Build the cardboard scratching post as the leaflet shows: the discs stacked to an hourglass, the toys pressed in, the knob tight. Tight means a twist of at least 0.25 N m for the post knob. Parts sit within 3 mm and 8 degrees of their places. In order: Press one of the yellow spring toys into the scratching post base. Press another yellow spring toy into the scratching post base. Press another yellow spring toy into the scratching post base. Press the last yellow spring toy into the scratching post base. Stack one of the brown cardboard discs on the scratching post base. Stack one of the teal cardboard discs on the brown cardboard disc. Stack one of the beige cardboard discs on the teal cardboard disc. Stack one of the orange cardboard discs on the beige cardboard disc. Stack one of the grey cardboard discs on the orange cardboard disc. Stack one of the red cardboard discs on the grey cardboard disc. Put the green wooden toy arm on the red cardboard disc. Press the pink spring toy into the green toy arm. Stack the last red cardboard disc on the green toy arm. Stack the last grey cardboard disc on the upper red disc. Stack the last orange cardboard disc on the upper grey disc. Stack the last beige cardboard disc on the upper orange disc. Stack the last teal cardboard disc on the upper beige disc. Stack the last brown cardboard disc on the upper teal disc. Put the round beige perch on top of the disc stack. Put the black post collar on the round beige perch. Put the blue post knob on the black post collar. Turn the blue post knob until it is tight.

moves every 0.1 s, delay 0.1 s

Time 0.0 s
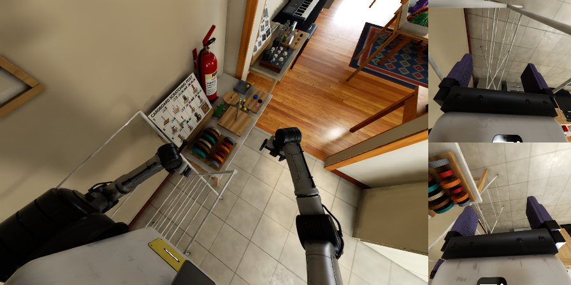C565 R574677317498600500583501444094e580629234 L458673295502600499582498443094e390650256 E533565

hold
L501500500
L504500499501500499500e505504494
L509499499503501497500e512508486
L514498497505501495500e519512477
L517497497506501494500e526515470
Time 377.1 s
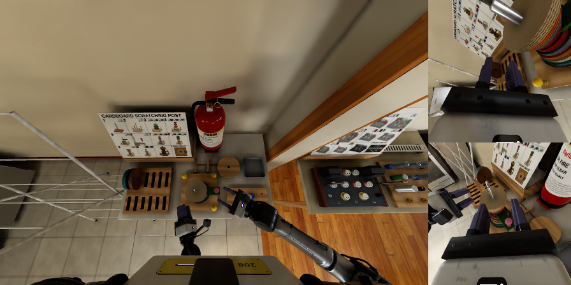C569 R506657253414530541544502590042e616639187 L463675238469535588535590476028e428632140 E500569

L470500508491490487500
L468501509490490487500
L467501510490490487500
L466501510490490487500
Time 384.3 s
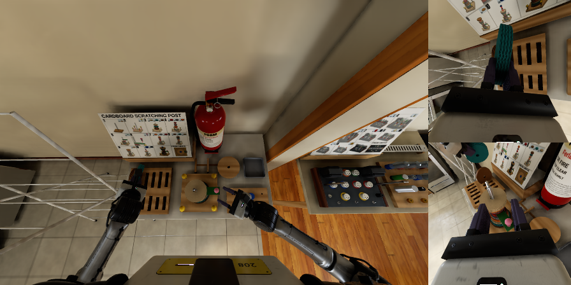C569 R506657253414530541544502590042e615639187 L415663265467569564574561471017e397636161 E500569

L531493494509510513500
L532494494510510513500
L531494492510509512500
L530493492509509512500
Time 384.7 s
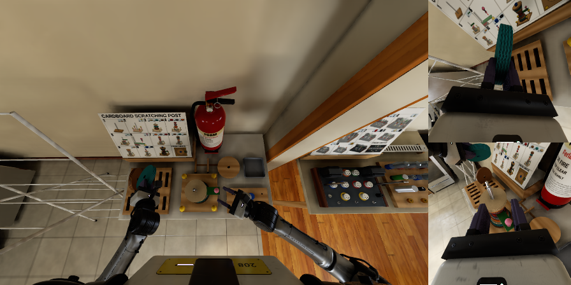C569 R506657253414530541544502590042e616639187 L429660261466553577556578472017e406637155 E500569

L528494492509510513500
L527494492510510513500e508496489
L526495491510510513500
L525495491510509512500
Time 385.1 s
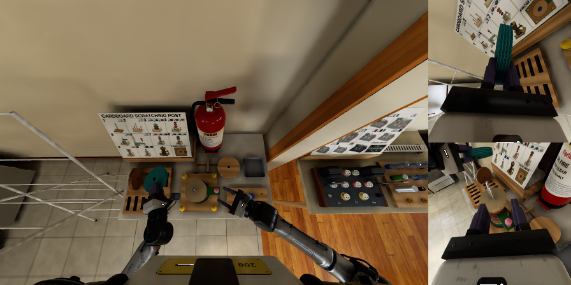C569 R506657253414530541544502590042e616639187 L441657258469535588536590477017e411635150 E500569

L525495491509509512500
L525494490509510513500
L525494490510510513500
L524494490510510513500
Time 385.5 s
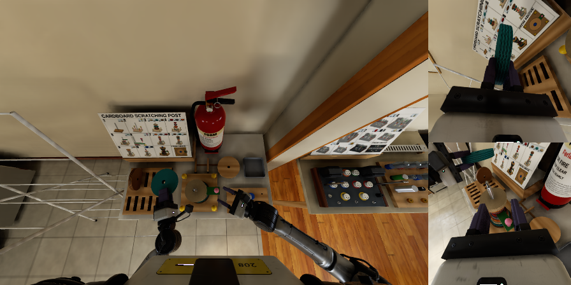C569 R506657253414530541544502590042e615639187 L452655253477517596515598486017e412634148 E500569

L524494490510510513500
L525495490509509511500
L531496488506506507500
L539498487
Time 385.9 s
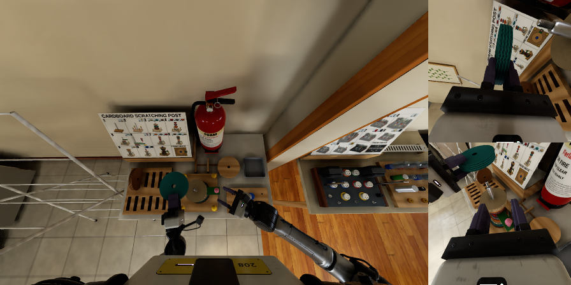C569 R505657253414530542544502590042e616639187 L466653247488502599498600498017e412635149 E500569

L543504490
L540509495500500500500
L524510499
L508509500
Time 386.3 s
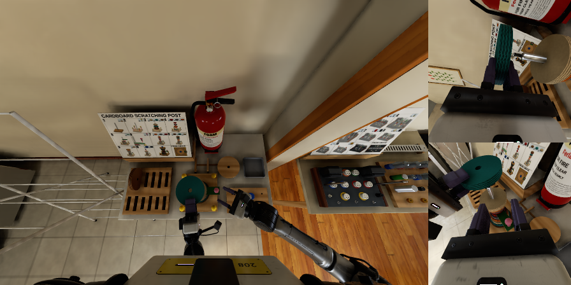C569 R506657253414530542544502590042e615639187 L479656245488502599498600498017e425639149 E500569

hold
L499502500
hold
hold
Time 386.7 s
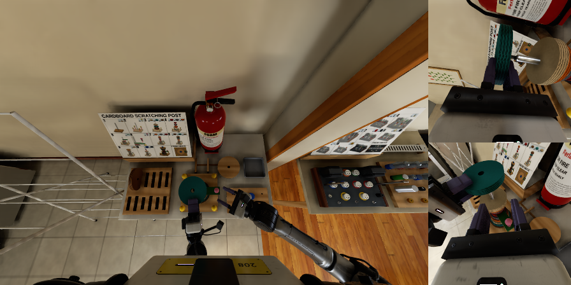C569 R506657253414530541544502590042e616639187 L479658245488502599498600497017e425640149 E500569

L499500500
hold
hold
L500501501
L501503502
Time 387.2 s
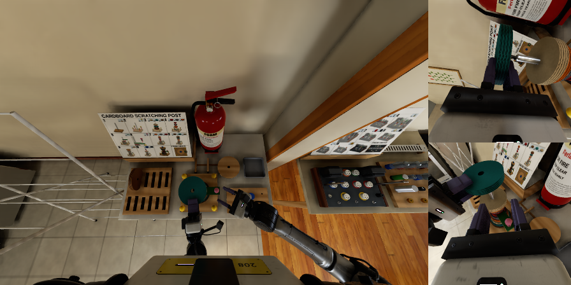C569 R506657253414530541544502590042e616639187 L479658245488502599498600497017e424640149 E500569

L501504503
L501504503
L500505502
L500505501
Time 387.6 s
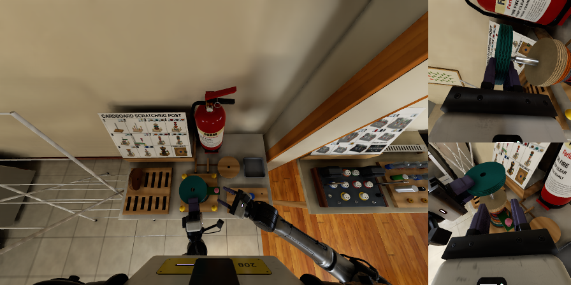C569 R506657253414530541544502590042e616639187 L479660247488502599498600498017e425641151 E500569

L500505500
L500505500
L500505500
L500505500
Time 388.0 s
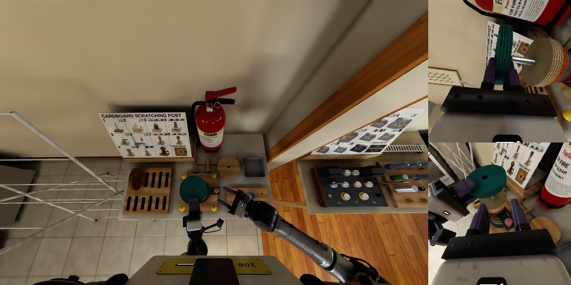C569 R506657253414530541544502590042e616639187 L479662247488502599498600497017e425641152 E500569

L500505500
L500505500
L500505500
L500506500
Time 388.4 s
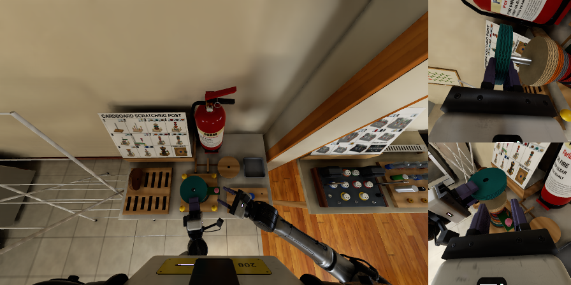C569 R506657253414530541544502590042e616639187 L479664247488502599498600498017e425642152 E500569

L500506500
L500505500
L500505500
L500505500
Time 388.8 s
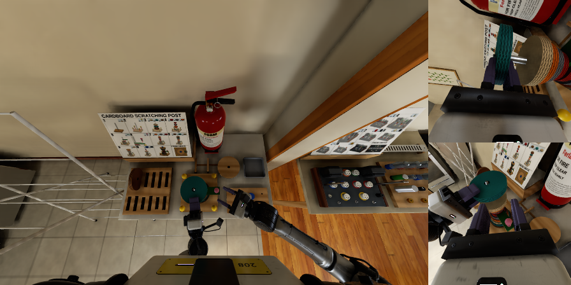C569 R506657253414530541544502590042e616639187 L479666247488502599498600497017e425642153 E500569

L500505500
L500505500
L500505500
L500505500
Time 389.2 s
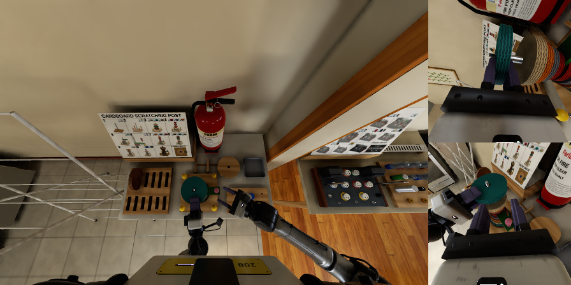C569 R506657253414530541544502590042e616639187 L479669247488502599498600498017e425643154 E500569

hold
hold
hold
L500503500
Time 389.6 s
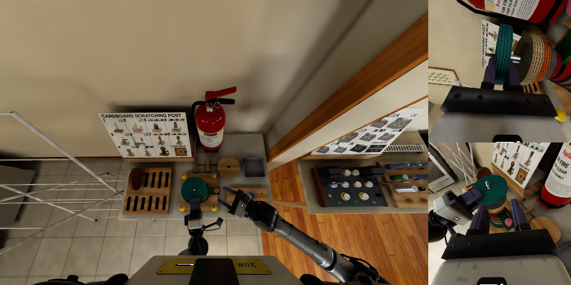C569 R506657253414530541544502590042e616639187 L479670247488502599498600497017e425643154 E500569

L500510500
L500511500
hold
L500501500
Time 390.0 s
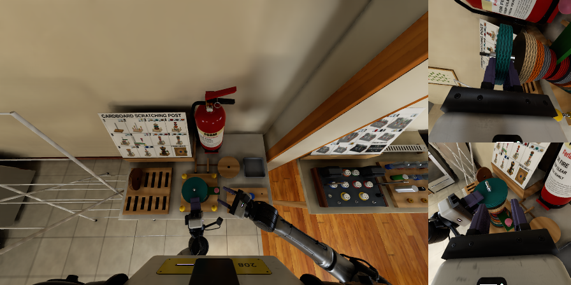C569 R506657253414530541544502590042e616639187 L479673247488502599498600498017e425644156 E500569

hold
hold
L500500500500500500514
L500500500500500500507
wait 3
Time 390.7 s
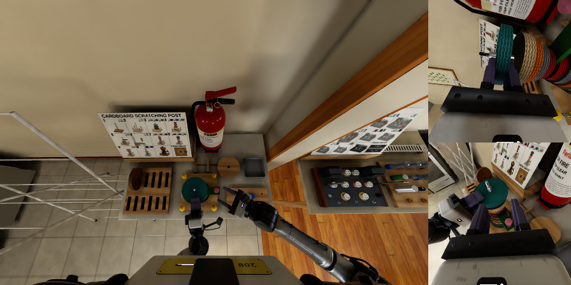C569 R506657253414530541544502590042e616639187 L479673247488502599498600497024e425644156 E500569

hold
L500500497
L501500491
L502500486
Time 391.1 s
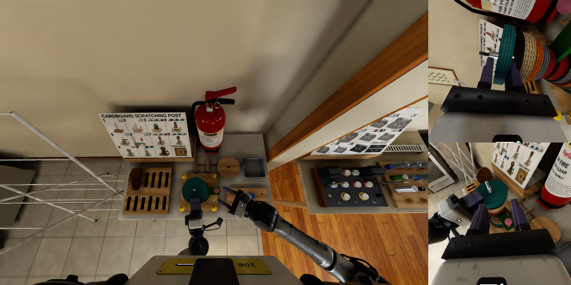C569 R506657253414530541544502590042e616639187 L480673245488502599498600497024e425643155 E500569

L502500484
L502499485
L502499486
L501500489
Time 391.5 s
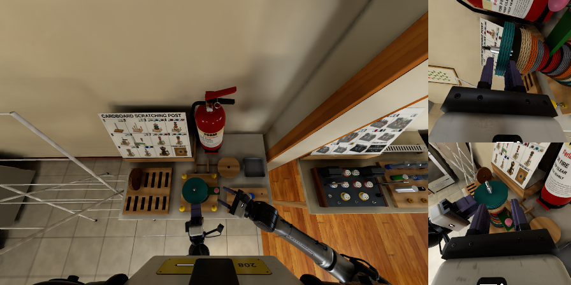C569 R506657253414530541544502590042e616639187 L480673239488502599498600497024e424641152 E500569

L500500494
L500500499
hold
hold
L494497495497497496504
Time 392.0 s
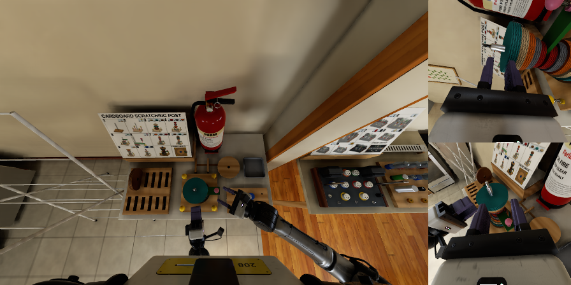C569 R506657253414530541544502590042e616639187 L481673237488502599498600497024e424641151 E500569

L488495491493493491500
L483496493491491489500
L481499499491491488500
L479501502491491487500
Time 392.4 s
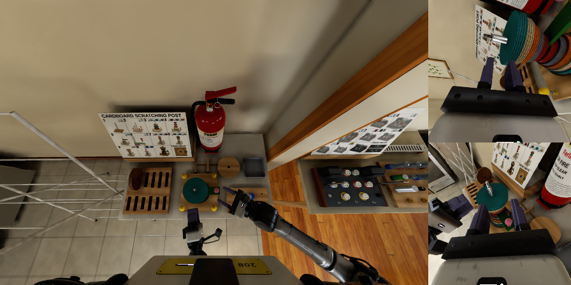C569 R506657253414530541544502590042e616639187 L475671235479514597511599488027e424636146 E500569

L477502502490490487500
L476502504490490487500
L475502506490490487500
L474503508491490487500
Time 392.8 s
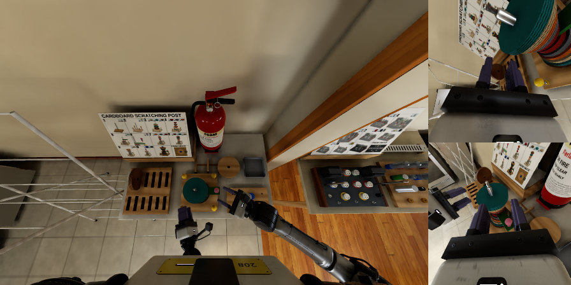C569 R506657253414530541544502590042e616639187 L465672237471533590533592478028e424633142 E500569

L473503508490490487500
L471503509490490487500
L470503510490490487500
L469503510490490487500
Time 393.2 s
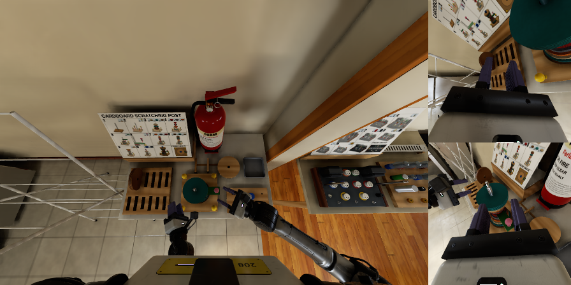C569 R506657253414530541544502590042e616639187 L453673241466551579554579471028e423632141 E500569

L468502510491490487500
L468502510491490487500
L469503511490491487500e478506516
L469504512490491487500
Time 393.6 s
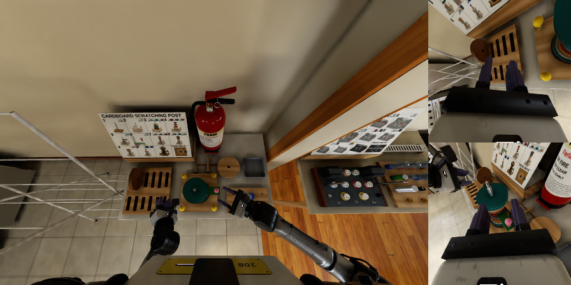C569 R506657253414530541544502590042e616639187 L439674245467568566572563471028e415633145 E500569

L468504512490490487500
L469504511490490487500
L470504511490490487500
L469504512490490487500
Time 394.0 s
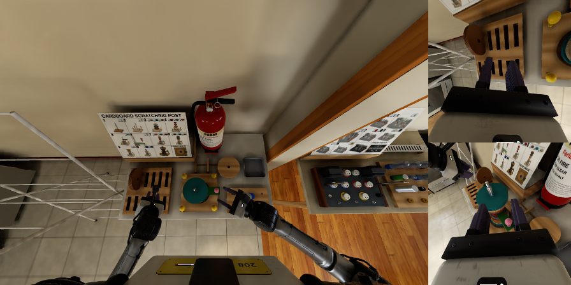C569 R506657253414530542544502590042e616639187 L426675250474582551586543474028e406636153 E500569

L468505512490490487500
L467506513490490487500
L467507513490490487500
L469507513490491487500e478499523
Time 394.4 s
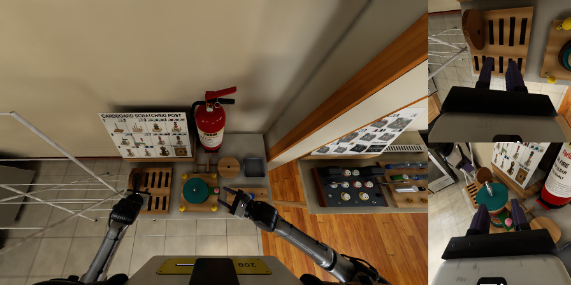C569 R506657253414530542544502590042e616639187 L411677256485593535596522483028e397636163 E500569

L471507513490491487500
L470508513491491487500
L469510514492492489500
L468515515495495493500
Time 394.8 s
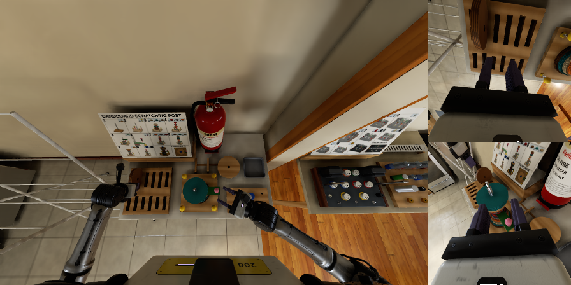C569 R506657253414530542544502590042e616639187 L398681262500598520600502495028e389636173 E500569

L468521517
L474530516
L483534514
L492524508
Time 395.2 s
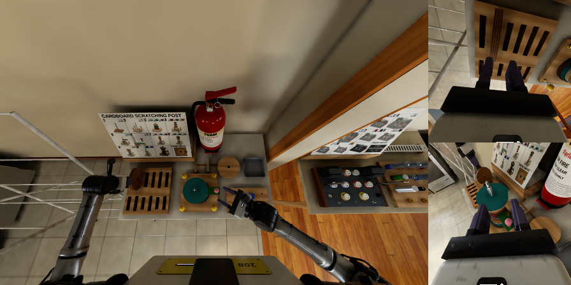C569 R506657253414530542544502590042e616639187 L385692269503598517600497498028e388638181 E500569

hold
hold
hold
L500500500
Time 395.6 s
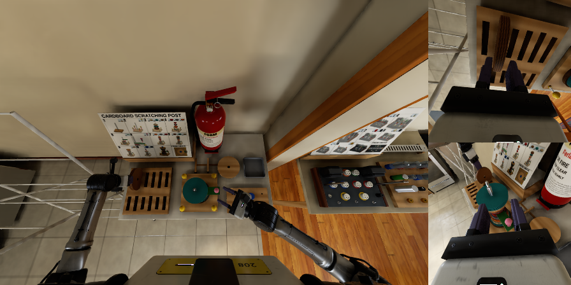C569 R506657253414530541544502590042e615639187 L384696270503598518600497498028e388639182 E500569

hold
L500501500
L500505501
L501510503
L501512503
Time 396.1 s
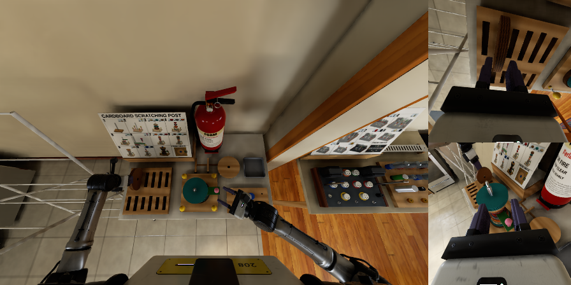C569 R506657253414530541544502590042e616639187 L384697270503598518600498498028e389639183 E500569

L500512503
L499512503
L500512502
L500512502
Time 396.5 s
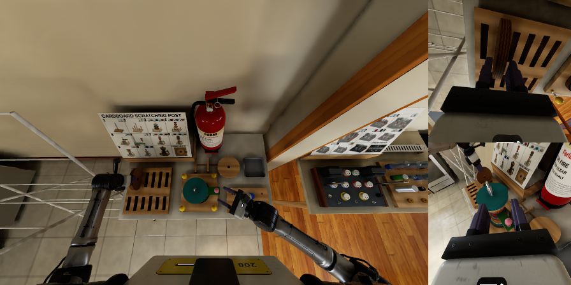C569 R506657253414530542544502590042e615639187 L384702272503598518600497498028e390641185 E500569

L500512502
L500508502
hold
hold
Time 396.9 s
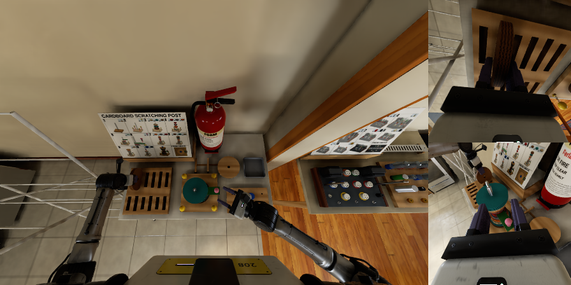C569 R506657253414530541544502590042e615639187 L384706272503598518600498498028e391642186 E500569

hold
L500500500500500500495
hold
L500500500500500500495
L500500500500500500495
L500500500500500500495
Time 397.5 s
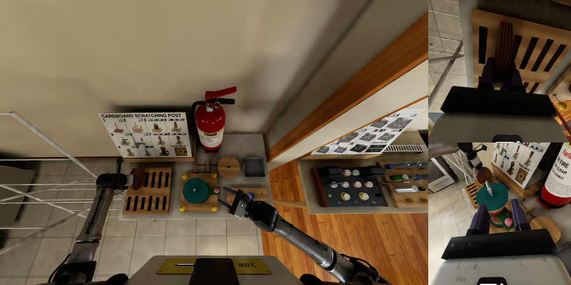C569 R506657253414530541544502590042e616639187 L384706272503598518600498498023e391642186 E500569

hold
L500500500500500500495
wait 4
L500500500500500500495
hold
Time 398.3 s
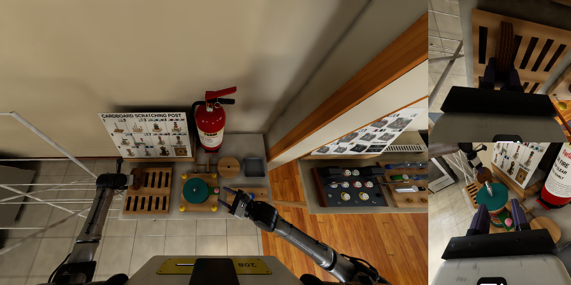C569 R506657253414530541544502590042e616639187 L384706272503598518600498498017e391642186 E500569

L500500500500500500495
L500500500500500500504
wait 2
L500494500
L499487500
L499478501
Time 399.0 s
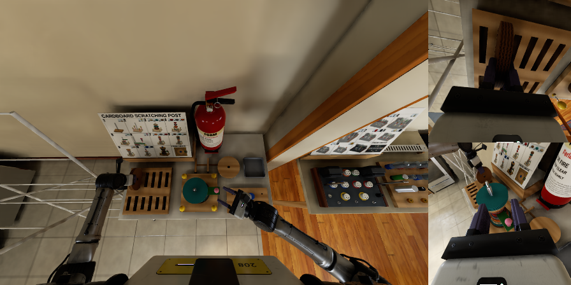C569 R506657253414530541544502590042e616639187 L384704272503598518600498498017e390641185 E500569

L500471501
L500467502
L501467502501500501500
L505470500504504505500
